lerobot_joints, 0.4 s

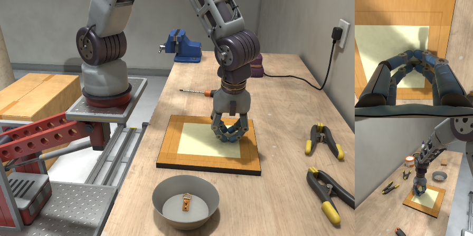R joints 34 30 111 12 45 -45, 708 -243 35, 0 18 -98, 100 3 1, 0, tips 18 -8 146, 18 7 146, -18 10 146, -18 -9 147. Torso joints 405. Camera 659 -970 478, -11 87 -48, 99 12 0
{"j1.pos": 34.3, "j2.pos": 30.2, "j3.pos": 111.3, "j4.pos": 12.5, "j5.pos": 45.2, "j6.pos": -45.3, "grip.pos": 0, "thumb_x.pos": 18.4, "thumb_y.pos": -7.8, "thumb_z.pos": 146.1, "index_x.pos": 18.4, "index_y.pos": 6.7, "index_z.pos": 146.0, "middle_x.pos": -18.4, "middle_y.pos": 9.6, "middle_z.pos": 146.3, "ring_x.pos": -18.4, "ring_y.pos": -9.5, "ring_z.pos": 146.6, "t1.pos": 405.0}

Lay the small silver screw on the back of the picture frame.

{"j1.pos": 34.4, "j2.pos": 30.2, "j3.pos": 111.2, "j4.pos": 12.6, "j5.pos": 45.2, "j6.pos": -45.4, "grip.pos": 5, "thumb_x.pos": 18.4, "thumb_y.pos": -12.7, "thumb_z.pos": 147.0, "index_x.pos": 18.4, "index_y.pos": 12.2, "index_z.pos": 146.6, "middle_x.pos": -18.4, "middle_y.pos": 12.6, "middle_z.pos": 146.3, "ring_x.pos": -18.4, "ring_y.pos": -12.5, "ring_z.pos": 146.6, "t1.pos": 405.0}
